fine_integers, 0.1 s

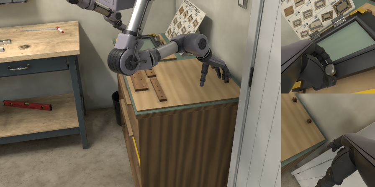R 257 -318 173, -1 -10 -100, 100 5 -2, 96, tips 15 -12 123, 26 105 124, 5 106 125, -16 106 122, -40 102 103. L 302 558 60, -1 0 -100, -99 12 1, 33, tips 15 -23 124, 23 -71 125, 5 -71 126, -11 -40 66, -27 -38 59. Base. Camera -613 -1240 843, 42 76 -51, 86 -50 -4
25657,-31758,17323,21256,22300,-1197,9600,1502,-1199,12308,2592,10544,12443,500,10621,12530,-1610,10620,12174,-3972,10203,10318,30187,55830,5983,20790,-23434,-93,3334,1511,-2280,12409,2267,-7120,12488,500,-7110,12563,-1134,-4042,6558,-2711,-3788,5916,0,0,0

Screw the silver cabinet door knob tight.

25667,-31780,17334,21251,22295,-1201,9600,1500,-1194,12310,2592,10539,12445,500,10616,12531,-1610,10615,12175,-3972,10200,10320,30309,55632,5983,23654,-20687,30,3359,1516,-2252,12411,2222,-7049,12484,500,-7116,12560,-1141,-4046,6588,-2718,-3788,5931,-17,1,-2
